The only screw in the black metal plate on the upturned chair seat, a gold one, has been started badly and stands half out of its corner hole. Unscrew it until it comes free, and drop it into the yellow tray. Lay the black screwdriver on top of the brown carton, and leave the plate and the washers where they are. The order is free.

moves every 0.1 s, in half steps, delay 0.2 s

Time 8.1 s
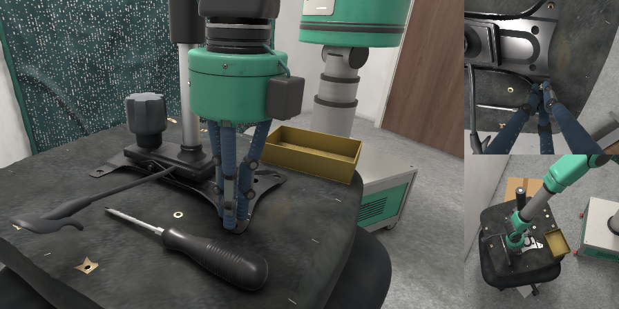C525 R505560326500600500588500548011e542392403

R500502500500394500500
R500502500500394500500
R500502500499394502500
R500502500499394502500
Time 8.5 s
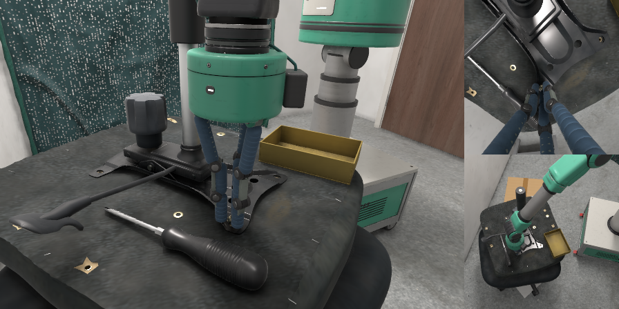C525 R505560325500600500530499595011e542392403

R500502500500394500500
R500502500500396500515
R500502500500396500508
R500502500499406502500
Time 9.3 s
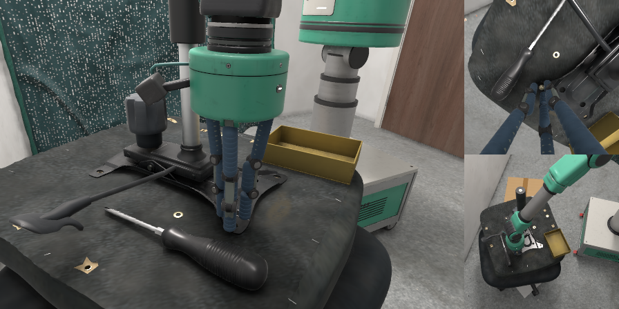C525 R505560325500600500423500563019e542392403

hold
hold
R499502502500542500500
R499502502500584500500
R501504503500604500500
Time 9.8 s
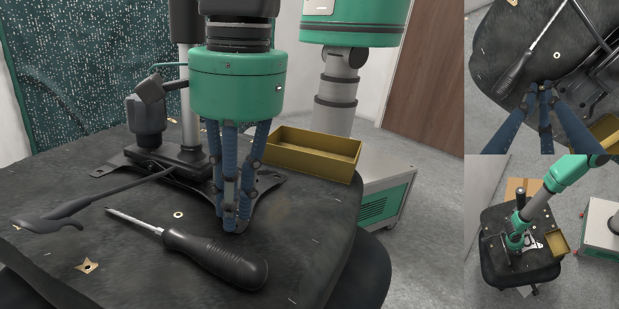C525 R504560325500600500424500565019e542392403

R503504502500606500500
R503504502500606500500
R500500500500606500500
R498496499500606500500
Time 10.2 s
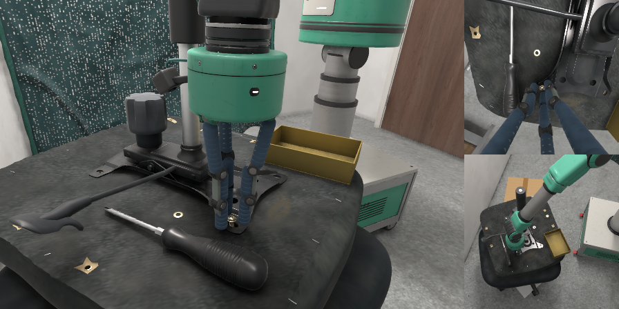C525 R505561326500600500487500599019e542393403

R498498499500604500500
R500498500500604500500
R500498500500604500500
R501502503500604500500
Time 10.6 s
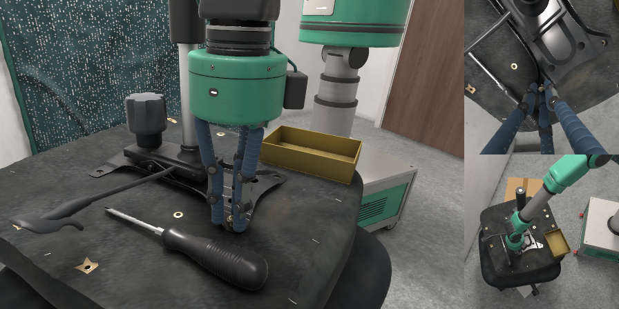C525 R504561325500600500559500581019e542393403

R502504504498606499500
R504504505499606497500
R506504506501606498500
R503504502501606498500
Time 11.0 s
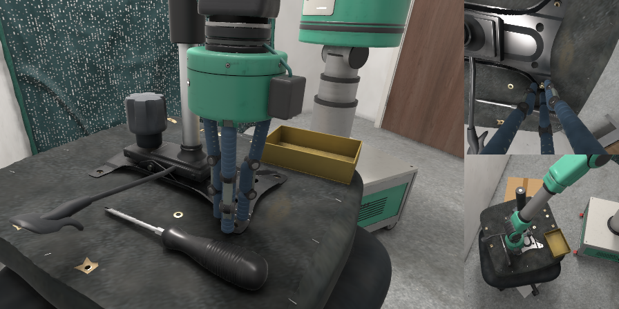C525 R504560325499600499598501518019e542392404

R503504502501606498500
R498500499499606497500
R498498499498606499500
R500500500500606500500
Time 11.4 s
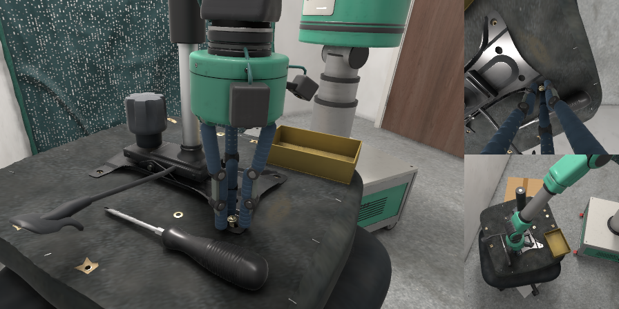C525 R505561326500600500589500454019e542393403

R502498501500604500500
R500498500500604500500
R499500502500604500500
R502506504500606500500
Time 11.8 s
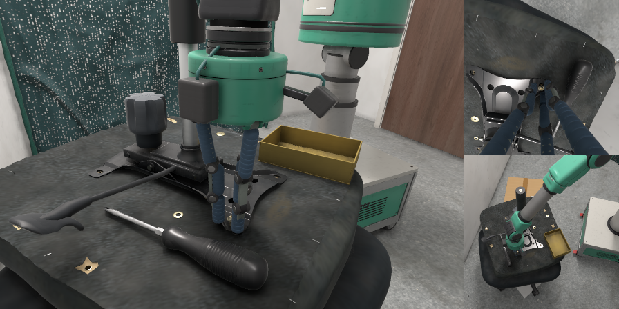C525 R504560325500600500524500403019e542392403

R504506505501606498500
R503506507501606498500
R504506505500606500500
R504506505500604500500
